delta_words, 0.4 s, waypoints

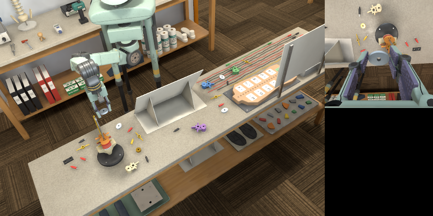R -385 932 932, 1 100 0, -88 1 -47, 44. Base. Camera 2039, -8 71 70, 99 11 0

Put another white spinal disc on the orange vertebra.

R left 42 down 3 near 21 ccw 3 tipleft 1 close 3
